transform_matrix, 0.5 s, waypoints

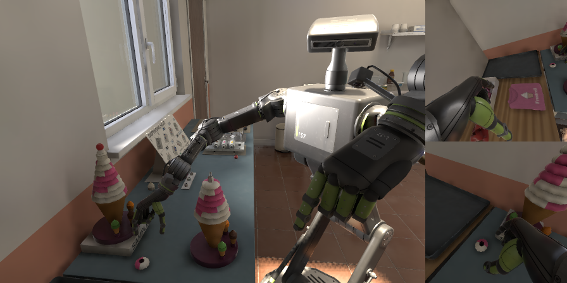R 651 -148 97, 19 39 -90, 88 -47 -1, 46, tips 15 5 125, 15 88 125, 6 43 74, -10 41 66, -22 40 59. L 473 353 416, -1 -18 -98, -100 8 0, 72, tips 15 12 123, 15 -106 124, 7 -43 74, -10 -40 66, -22 -40 59. Base. Camera 764 545 648, -43 -83 -35, -88 47 -4
right matrix: 0.426 0.884 0.194 0.651 0.791 -0.468 0.394 -0.148 0.439 -0.014 -0.898 0.097; gripper: 0.046; thumb: 0.015 0.005 0.125; index: 0.015 0.088 0.125; middle: 0.006 0.043 0.074; ring: -0.010 0.041 0.066; little: -0.022 0.040 0.059
left matrix: -0.077 -0.997 -0.011 0.473 -0.981 0.078 -0.176 0.353 0.177 -0.003 -0.984 0.416; gripper: 0.072; thumb: 0.015 0.012 0.123; index: 0.015 -0.106 0.124; middle: 0.007 -0.043 0.074; ring: -0.010 -0.040 0.066; little: -0.022 -0.040 0.059
base: 0.000 0.000 0.000

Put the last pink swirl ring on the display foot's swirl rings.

right matrix: 0.457 0.863 0.216 0.663 0.775 -0.505 0.381 -0.144 0.438 -0.007 -0.899 0.080; middle: 0.006 0.044 0.074
left matrix: -0.078 -0.997 -0.011 0.472 -0.981 0.079 -0.176 0.352 0.176 -0.003 -0.984 0.417; gripper: 0.071; thumb: 0.015 0.013 0.123; index: 0.015 -0.107 0.124; little: -0.022 -0.040 0.060
